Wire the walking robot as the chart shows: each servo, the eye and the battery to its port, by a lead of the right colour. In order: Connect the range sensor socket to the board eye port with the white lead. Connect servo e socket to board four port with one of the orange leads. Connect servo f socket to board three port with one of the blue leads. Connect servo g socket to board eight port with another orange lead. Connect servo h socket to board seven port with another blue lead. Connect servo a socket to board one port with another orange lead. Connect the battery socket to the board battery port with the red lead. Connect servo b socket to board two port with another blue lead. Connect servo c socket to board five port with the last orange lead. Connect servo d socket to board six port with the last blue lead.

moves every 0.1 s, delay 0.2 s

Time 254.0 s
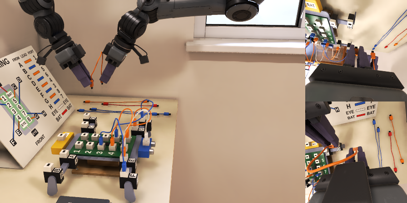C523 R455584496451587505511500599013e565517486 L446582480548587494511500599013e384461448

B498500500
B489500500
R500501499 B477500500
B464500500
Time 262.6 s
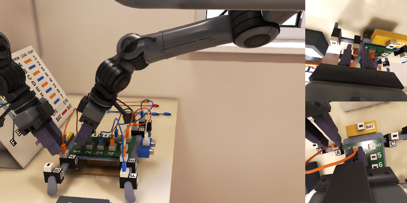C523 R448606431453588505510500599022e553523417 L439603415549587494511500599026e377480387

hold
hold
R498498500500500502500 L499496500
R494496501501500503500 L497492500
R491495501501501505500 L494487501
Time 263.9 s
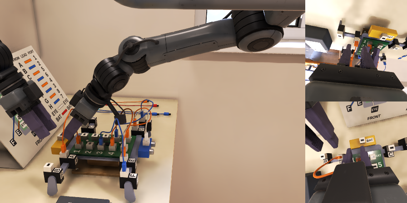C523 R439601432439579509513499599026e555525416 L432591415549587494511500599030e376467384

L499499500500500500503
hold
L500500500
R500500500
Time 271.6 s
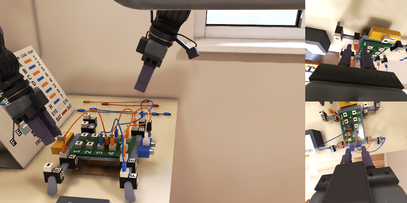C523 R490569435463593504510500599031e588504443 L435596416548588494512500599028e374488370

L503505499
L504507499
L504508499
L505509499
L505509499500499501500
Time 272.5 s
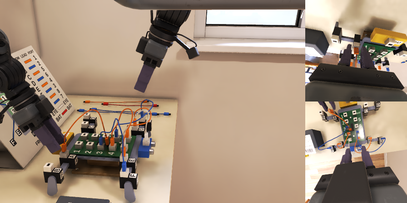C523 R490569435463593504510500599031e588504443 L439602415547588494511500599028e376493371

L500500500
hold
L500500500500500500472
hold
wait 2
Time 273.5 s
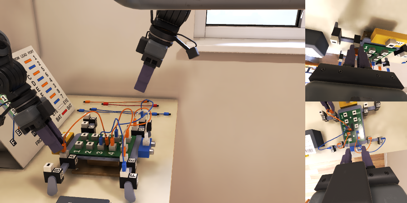C523 R490569435463593504510500599031e588505443 L439603415548588494511500599013e376493371

L500498500
L500496500
L500493499
L500491499
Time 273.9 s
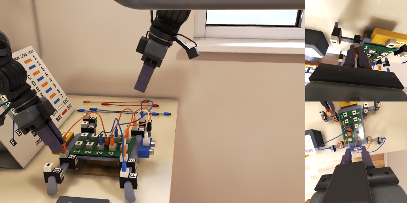C523 R490569435463593504510500599031e588505443 L439603415547588494511500599013e376493371

L500490500
L500491500
L500491500
L500491500
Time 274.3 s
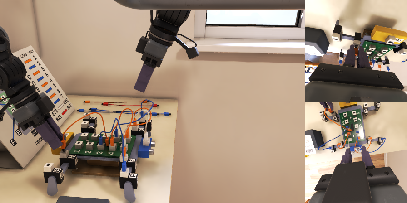C523 R490569435463593504510500599031e588504443 L439600415548588494511500599013e375491371

hold
hold
hold
L500497501
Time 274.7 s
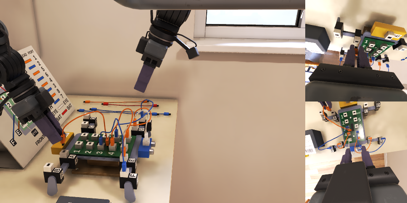C523 R490569435463593504510500599031e588505442 L439596415547588494511500599013e374489370

L501493501
L502488502
L504485503
L505481504
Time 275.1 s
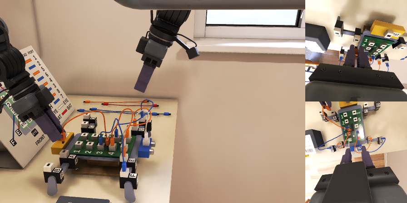C523 R490569435463593504510500599031e588505442 L439594415547588494511500599013e374488370

L506479505
L507478507
L508479507
L509480508
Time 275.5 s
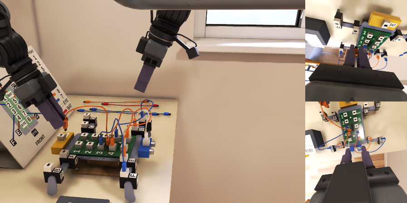C523 R490569435463593504510500599031e588505442 L442585417547588494511500599013e374484370

L509481509
L511481510
L511481511
L511482510
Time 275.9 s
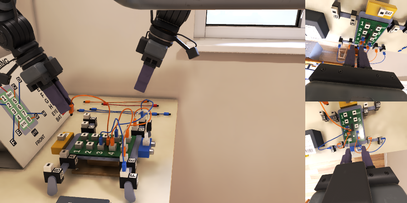C523 R490569435463593504510500599031e588505442 L446577421547588494511500599013e373483371

L510482510
L509481511
L508480511
L507479510
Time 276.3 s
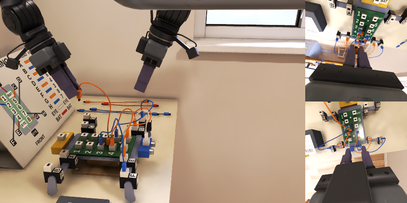C523 R490569435463593504510500599031e588505443 L450568426547588494511500599013e374484373

L507478509
L505479506
L502479504
L499477502
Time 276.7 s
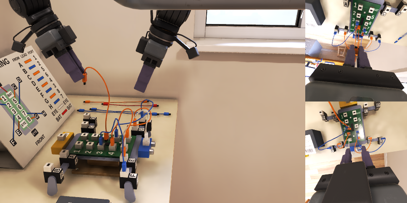C523 R490569435463593504510500599031e588505443 L453559430547588494511500599013e375486377

L496477501
L493478501
L491479502
L488482501
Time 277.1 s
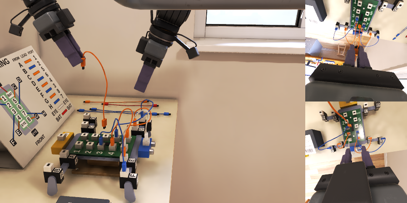C523 R490569435463593504510500599031e588505443 L452549431547588494511500599013e374483377

L485485500
L484488499
L484491499
L487495500
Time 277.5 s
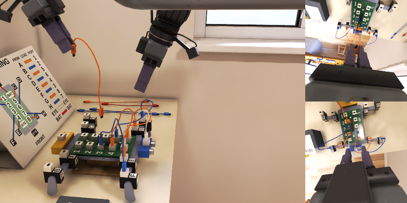C523 R490569435463593504510500599031e588505443 L447541431547588494511500599013e373477374

L492497500
L497499500
L499500500
hold
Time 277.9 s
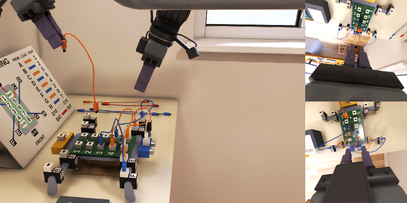C523 R490569435463593504510500599031e588505442 L442539431548588494511500599013e372473371

hold
hold
hold
hold
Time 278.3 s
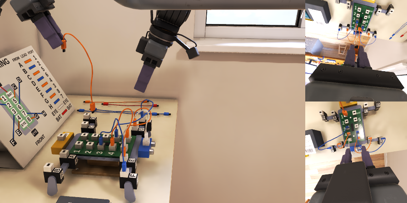C523 R490569435463593504510500599031e588505443 L442539431548588494511500599013e372473371

hold
hold
hold
hold
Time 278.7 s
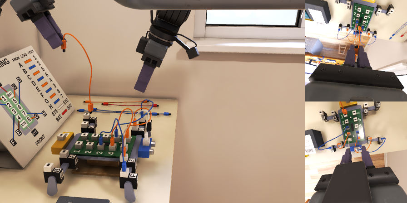C523 R490569435463593504510500599031e588505443 L442539431548588494511500599013e372473371

hold
hold
hold
hold
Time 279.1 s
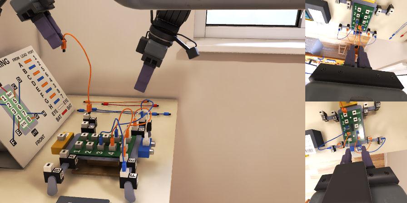C523 R490569435463593504510500599031e588505443 L442539431548588494511500599013e372473371

hold
hold
hold
hold
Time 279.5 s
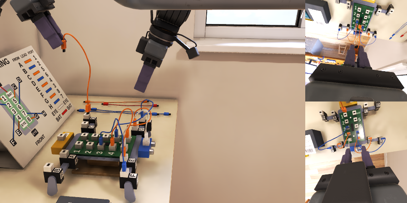C523 R490569435463593504510500599031e588505443 L442539431548588494511500599013e372473371

hold
hold
hold
hold
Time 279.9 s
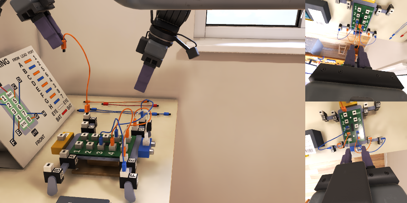C523 R490569435463593504510500599031e588505443 L442539431548588494511500599013e372473371

hold
hold
hold
hold
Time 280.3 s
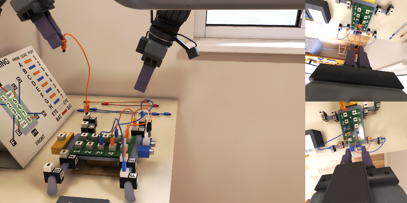C523 R490569435463593504510500599031e588505443 L442539431548588494511500599013e372473371

hold
hold
hold
hold
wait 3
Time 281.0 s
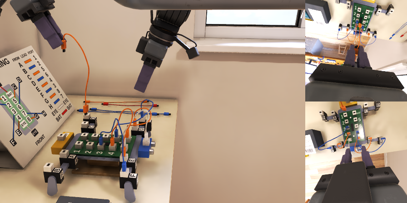C523 R490569435463593504510500599031e588505443 L442539431548588494511500599013e372473371

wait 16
R497501499
R494502499e493493503
R488504498e487489506
R482505498
R478506496499500500500
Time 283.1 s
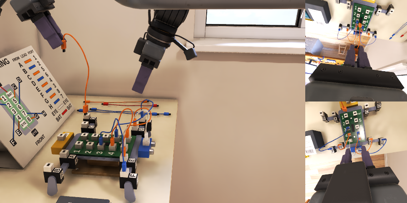C523 R488570435463593504511500599031e587503443 L442539431548588494511500599013e372473371

R477507496
R478508496
R479507496
R482507497500501500500
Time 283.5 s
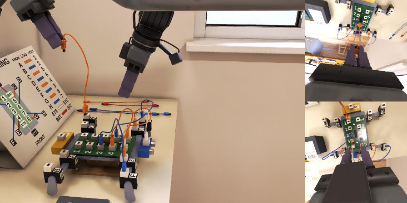C523 R478573434463593503510501599031e578503444 L442539431547588494511500599013e372474371

R485508498500502501500
R488510498500504503500
R490510497501506504500e500515492
R491510496501507505500
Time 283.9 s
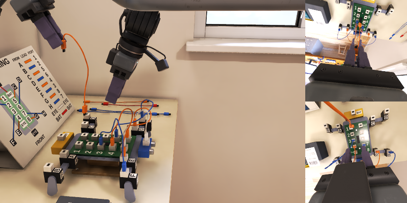C523 R470576432462592504513501599031e570505442 L442539431547588494511500599013e372474371

R491510496500507505500
R493511497500507505500
R493510498500507505500
R492508498500506505500
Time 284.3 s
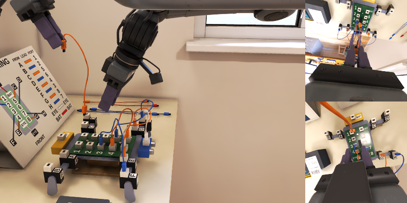C523 R466581431457590509523502597031e570512439 L442539431548588494511500599013e372473371

R491506500501506505503
R489505501501506504500
R486503503500504503500
R483500505500502502500
